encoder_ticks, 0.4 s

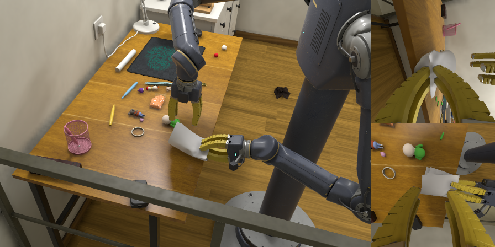R joints 79 13 -101 105 105 -96 51, 476 30 136, 0 0 -100, -95 31 0, 59. L joints -16 21 -41 115 -47 -36 -17, 410 63 23, 92 -29 -26, 25 -8 97, 1. Camera 564 940 953, -7 -73 -68, -100 5 5
2945,2198,896,3241,3240,959,2631,59,1866,2281,1579,3357,1511,1642,1858,1

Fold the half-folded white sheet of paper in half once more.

2945,2198,895,3242,3239,959,2632,58,1866,2281,1579,3356,1510,1642,1858,1
